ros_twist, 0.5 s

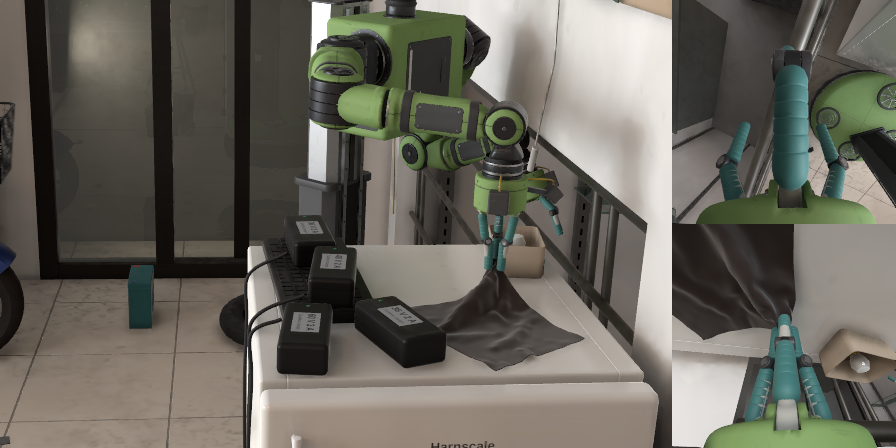R 517 -359 922, 0 0 -100, -100 4 0, 10. L 317 213 777, 48 0 -88, 0 -100 0, 102. Camera 1345 -1821 1513, -59 75 -31, 78 63 3

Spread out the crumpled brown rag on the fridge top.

right_twist: {linear: {x: 0.000, y: 0.001, z: 0.002}, angular: {x: 0.00, y: -0.01, z: 0.00}}
right_gripper: {position: 0.009}
left_twist: {linear: {x: 0.000, y: 0.000, z: 0.000}, angular: {x: 0.00, y: 0.00, z: 0.00}}
left_gripper: {position: 0.102}
